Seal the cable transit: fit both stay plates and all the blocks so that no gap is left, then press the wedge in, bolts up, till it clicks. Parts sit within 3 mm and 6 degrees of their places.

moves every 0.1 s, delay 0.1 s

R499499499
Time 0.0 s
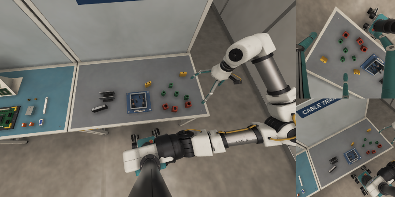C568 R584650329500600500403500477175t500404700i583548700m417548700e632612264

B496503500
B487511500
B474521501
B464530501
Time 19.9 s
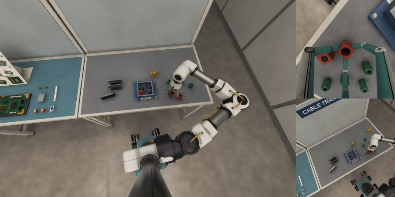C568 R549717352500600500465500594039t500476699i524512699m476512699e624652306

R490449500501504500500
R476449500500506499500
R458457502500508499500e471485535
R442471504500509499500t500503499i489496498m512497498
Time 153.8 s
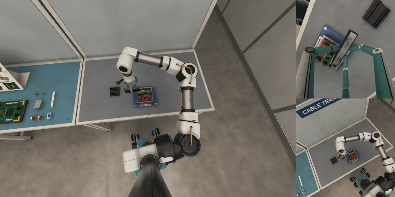C568 R472697356500600501484499599026t500477699i515509698m485509698e561638345

R544502519500504500500e541504492
R535505514500503500500
R526506511500502499500
R516505506
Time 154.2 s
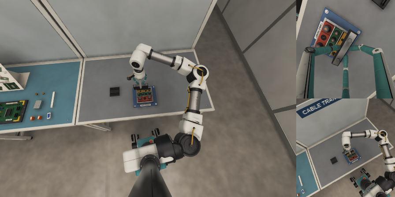C568 R486698362499600501489499599026t500477699i515509698m485509698e573639342

R508502503
hold
hold
hold
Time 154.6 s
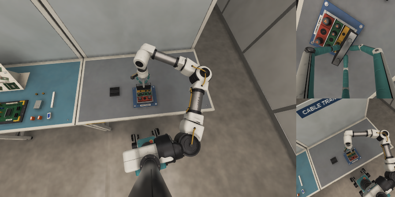C568 R489700364500600500490500599026t500477699i515509698m485509698e574639342

hold
hold
R498498498
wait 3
R499498499
hold
hold
R499503502499500500500
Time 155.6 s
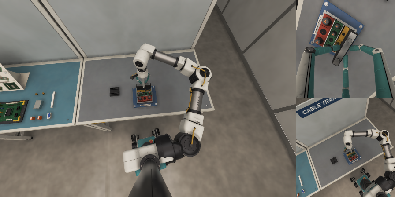C568 R489700364500600500490500599026t500477699i515509698m485509698e574639342

R499508504
R499513505
R499516503
R499516500
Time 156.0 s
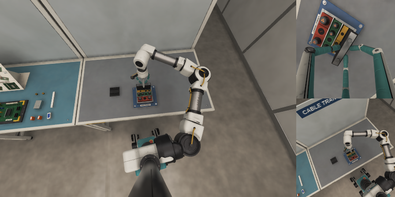C568 R489704365500600499490501599026t500477699i515509698m485509698e574642342

R499514498
R499510497
R500507495
R500505494
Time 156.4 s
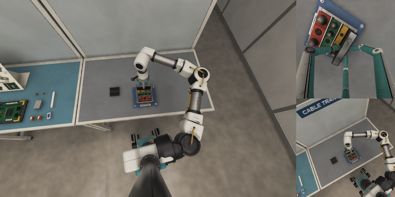C568 R489709365500600499490500599026t500477699i515509698m485509698e574644342

R500503494
R499502495
R499502497
R499503498
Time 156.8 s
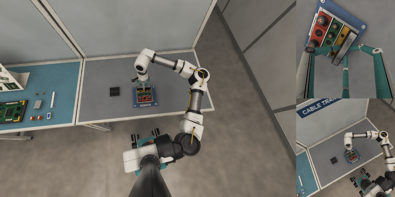C568 R489710364500600500490500599026t500477699i515509698m485509698e575645342

R500505499
R500508499
R499510499
R499511499
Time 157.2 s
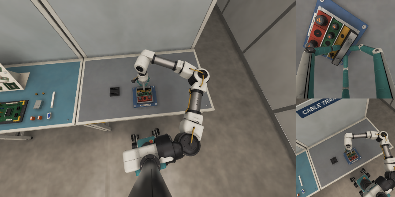C568 R489713364500600500490500599026t500477699i515509698m484509698e575646342

R498511499
R498508498t500509498i502495501m503494499
hold
hold
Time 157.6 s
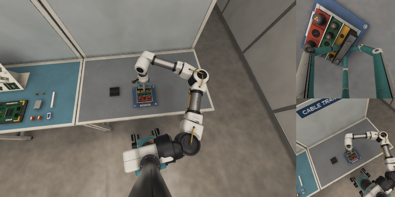C568 R489716364500600500490500599027t500477699i515509698m483509699e574647343

hold
R498496499
R498490498
R498480498
R498471498
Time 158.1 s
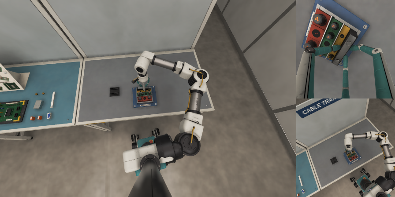C568 R489713363500600499490501599027t500477699i516509699m484509699e574646342

R499466499
R499466499
R499470499
R499476498
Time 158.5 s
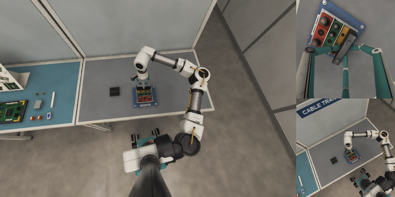C568 R489703364500600500490500599027t500477699i516509699m484509699e574642342

R499484498
hold
hold
hold
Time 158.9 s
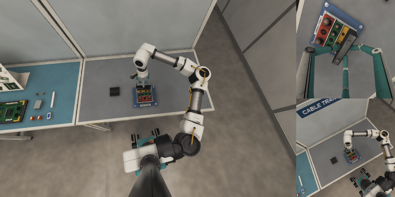C568 R489700364500600499490500599027t500477699i516509699m484509699e574640342

R501498501502499500500
R502499503504499500500
R502503503
R501509501
R499514500
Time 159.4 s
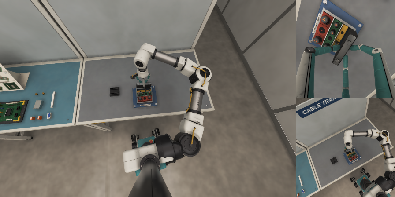C568 R489700365500600503489497599027t500477699i516509699m484509699e575640342

R499517500e502506500
R499516500
R499514499
R500510497
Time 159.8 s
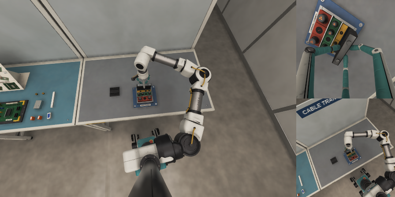C568 R489706365500600503489497599027t500477699i516509699m484509699e575642342

R500507495
R500505493
R499504493
R499503495
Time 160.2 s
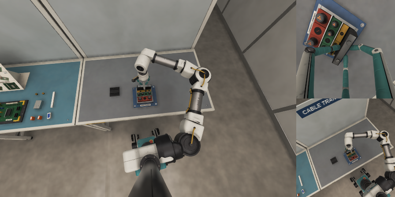C568 R490709364500600503489497599027t500477699i516509699m484509699e576644342

R499503497
R500503499
R500505499
R499507499
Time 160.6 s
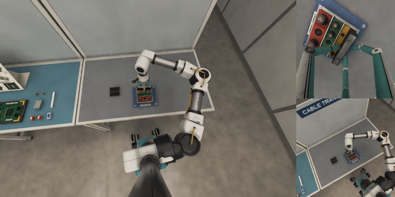C568 R490711364500600503489497599027t500477699i516509699m484509699e576645342

R500511499
R500512499i498495498m501495499
R501512499
Rt500508498i492496497m503497499
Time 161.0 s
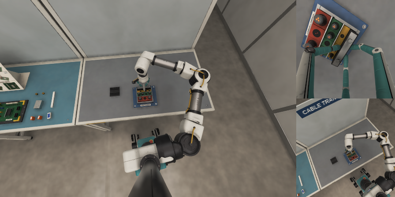C568 R489714364500600503489497599027t500477699i518509699m487509698e576646342

R502505499
hold
Ri497495499m500495500
hold
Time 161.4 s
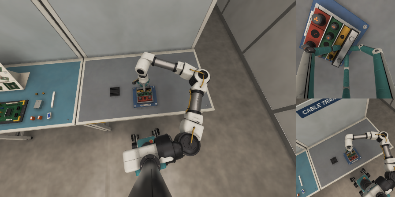C568 R490716364499600503489497599024t500477699i515510698m489510698e577647342

hold
R501496499i499494499m498494499
R501489499
R501480499
R501471499
R499466499
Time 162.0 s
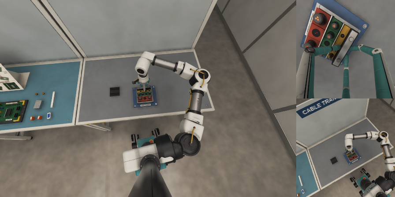C568 R490712364500600503489497599024t500477699i514509698m488509698e577645342

R498465499i496497498m502497499
R498470498
R499476498
R499485498i498495499m502496499
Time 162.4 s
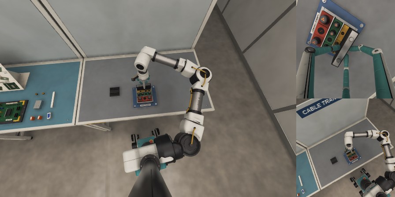C568 R490702364500600503489497599024t500477699i513510698m488510698e575640342

hold
hold
hold
R492496495500499500500
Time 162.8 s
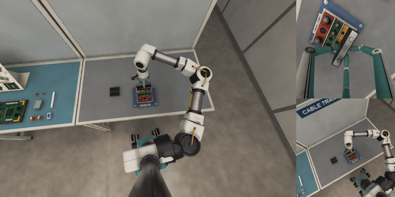C568 R490700364500600503489497599024t500477699i514510698m488510698e575640342

R482494491
R468494485501497500500
R457495480501496501500
R447497476501495501500e459496508
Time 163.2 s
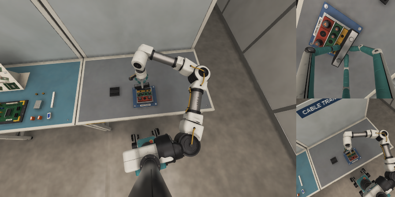C568 R483699361500600503487497599024t500477699i514510698m488510698e568639343

R441498473501495501500e452494507
R438498471501495501500
R436498470501495501500i499494499m502495499
R436498470501495501500
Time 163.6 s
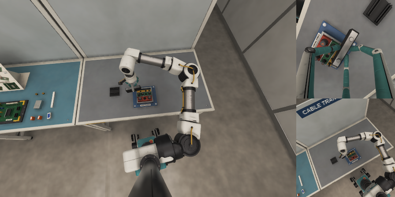C568 R464699353499600504481496598024t500477699i514510698m488510698e550637346

R436499470501495501500
R437499470501494502500
R437498470501494502500
R437498471501494502500
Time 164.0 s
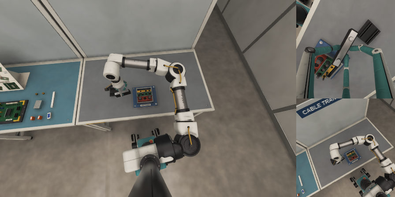C568 R443699343497600505475495597024t500477699i514509698m489510698e530636344

R437498471501495501500
R439500471501495501500
R443503473501495501500
R454514478501495502500
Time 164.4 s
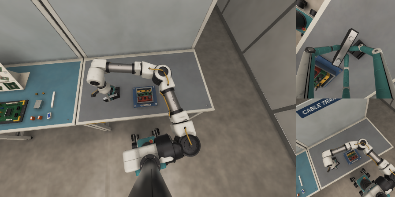C568 R422699334497600505469494595024t500477699i514509698m489510698e511636338

R467526484501496502500
R482536491501497501500m500495499
R492538496
R498536498
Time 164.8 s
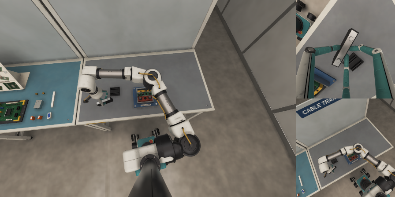C568 R412708330495600506465493593024t500477699i514509698m488510698e504641336

R500532498
R501527499
R500522499
R500517499
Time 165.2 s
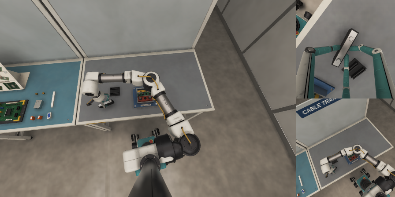C568 R412719330495600506465493593024t500477699i514509698m488510698e504646336

R500512498
R500506498
hold
hold
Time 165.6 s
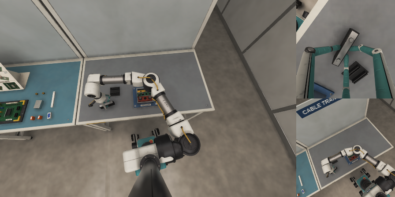C568 R411723330495600506465492593024t500477699i514510698m488510698e504648336

R500501499t500504500i500497500m501497500
Rt500499500i500499500m499500500
R500500499i501500500
R500498499t500498500i502501500m498501500
R500495498t500498500i503501500m497501500
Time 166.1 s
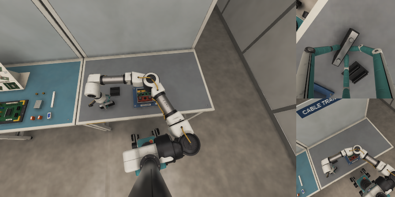C568 R411723330495600506465492593026t500475699i514510698m487511698e504648336

R499491498t500497500i503501500m497501500
R498485497498500498500t500492500i510505501m489505501
R497480498496499496500t500494500i510504501m488504501
R496479498495499496500i509503501
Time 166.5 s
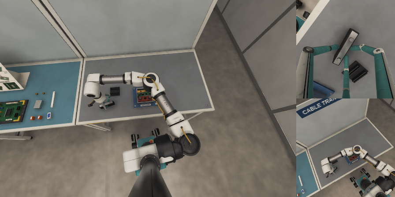C568 R411720329496600505464494593041t500469699i521514699m480514698e502646336

R497483498496499496500m495501501
R498489498i502501500
hold
hold
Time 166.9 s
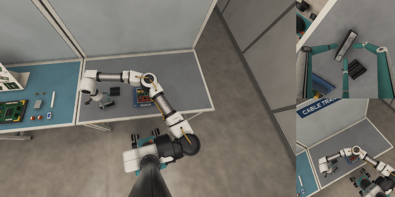C568 R411715329500600500463500593051t500468699i527516699m472516699e500645334

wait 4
R501500500
hold
hold
hold
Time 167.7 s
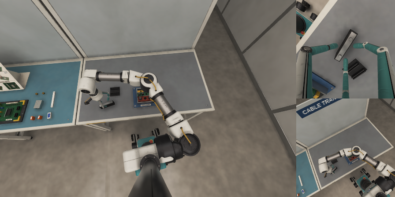C568 R411715329500600501463499593051t500468699i528516699m472516699e500645334

hold
R499505500499501500500
R498511501
R498516501
R499516500
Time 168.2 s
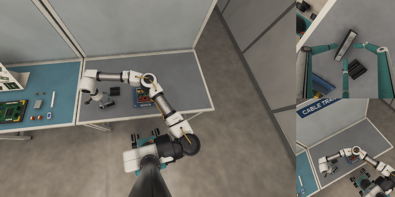C568 R411717329500600500464500593051t500468699i528516699m472516699e500647334

R500513499
R500509499
hold
hold
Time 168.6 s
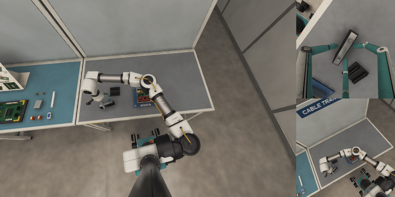C568 R410722329500600500464500593051t500468699i528516699m472516699e500649334

hold
hold
Rt500505500i496497500m505497500
R500499499t500511500i491494500m510494500
Rt500512500i490494500m510494500
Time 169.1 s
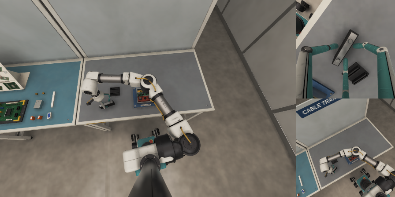C568 R410722329500600500464500593041t500473699i524514699m477513699e500649334

Rt500501500i499499500m502499500
Rt500504499i495497498m506496498
Rt500506498i493495498m507495497
Rt500507498i492495498m508495497
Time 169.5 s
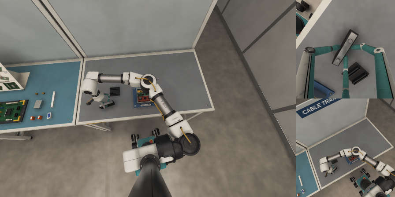C568 R410722330500600500464500593029t500477699i518511698m483511699e500649334

Rt500507498m506495498
Rt500508498m504495499
R500497499i497495499
R500494499m503494499
R500489499
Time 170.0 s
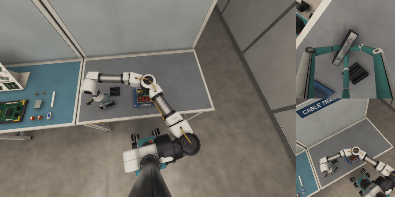C568 R411722330500600500464500593027t500478699i515511698m485511698e500649334

R500480499
R500470499t500507499i498494499m502494499
R501459499500501500500
R504450500500502500500
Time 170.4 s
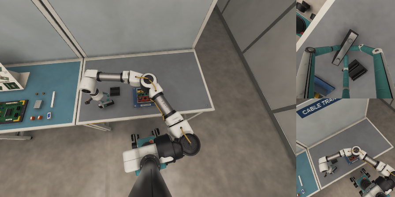C568 R411714330500600500464500593027t500477700i516510699m485510699e500644334

R514449505500503500500
R530455512500504500500
R545468519500505500500i499495499m501494499
R556481523500506499500
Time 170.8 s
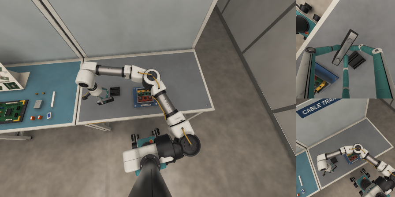C568 R419699333500600500468500595027t500477700i516510699m485510699e508637337

R560491525500506499500
R561496525500506499500
R561498525500505500500
R561499525500505500500t500508497i500494499
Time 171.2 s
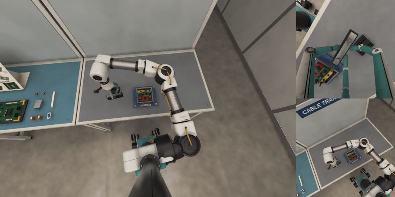C568 R439697342499600500475500597027t500477700i516510699m485509699e527636344

R561499525500505499500
R561499525499505499500
R560498525499506499500
R560498525500506499500
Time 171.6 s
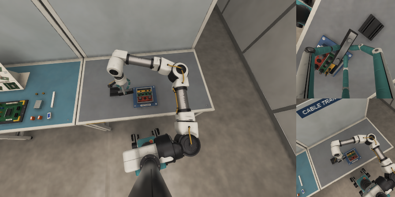C568 R459697351499600500481500598027t500476699i516509699m485509699e547638346

R559498524500505499500
R557498523500505499500e552501494
R552500521500505499500e546502493
R545502518500504499500e541503492
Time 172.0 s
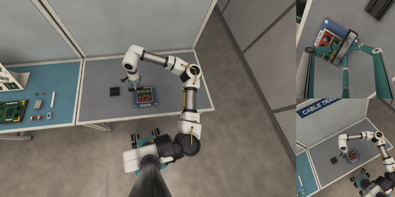C568 R478697359500600500487500599027t500476699i516509699m485509699e565638344

R535505514e532505493
R526506510
R516505506500501500500
R508503503
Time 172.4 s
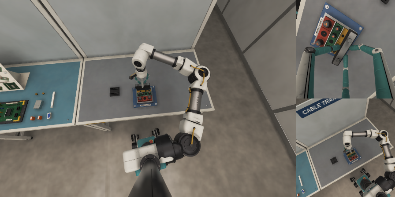C568 R488699363500600500489500599027t500476699i516509699m485509699e574640342

hold
hold
R499498499500500499500
hold
